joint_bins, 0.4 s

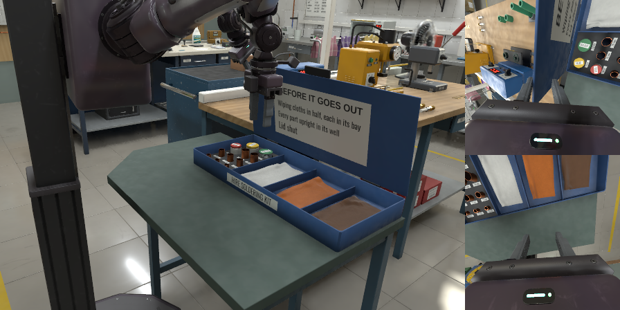R joints 128 49 -120 126 -75 19 163, 391 -194 282, -1 0 -100, 0 -100 0, 53. L joints 123 38 -120 103 -63 -12 70, 621 191 341, 60 8 -79, -79 -11 -61, 38. Torso joints 785. Base. Camera -146 -984 562, 46 80 -37, 87 -49 3

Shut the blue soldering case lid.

128 128 128 128 128 128 128 123 134 138 124 170 122 109 155 88 128 128 128 128
